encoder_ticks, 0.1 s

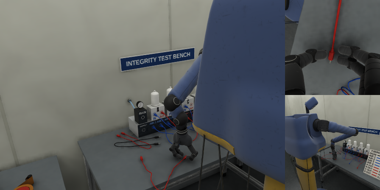R joints 73 21 -121 116 -72 -32 168, 467 -91 12, 4 -13 -99, 95 33 -1, 24, tips 0 -24 159, 15 23 160, -15 22 160. Torso joints 934. Base. Camera -361 719 799, 79 -52 -32, -57 -82 -6
2880,2292,671,3373,1234,1684,3954,24,0,-24,159,15,23,160,-15,22,160,934,0,0,2048

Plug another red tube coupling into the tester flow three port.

2871,2293,669,3364,1243,1674,3943,24,0,-25,159,15,23,160,-15,22,160,934,0,0,2048
